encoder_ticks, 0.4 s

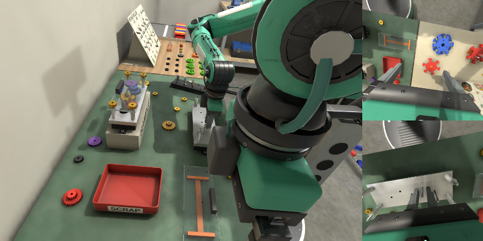R joints 64 14 -96 112 62 -89 99, 378 41 69, 0 0 -100, -1 100 0, 20. L joints 7 99 -3 114 99 -90 23, 435 522 320, 0 0 -100, 0 100 0, 110. Torso joints 710. Base. Camera 519 657 552, -5 -79 -62, -99 -2 10
2780,2207,954,3326,2757,1039,3178,20,2124,3169,2010,3342,3175,1028,2309,110,710,0,0,2048

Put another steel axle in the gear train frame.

2805,2209,967,3349,2786,1024,3191,20,2124,3168,2009,3342,3175,1029,2309,110,710,0,0,2048
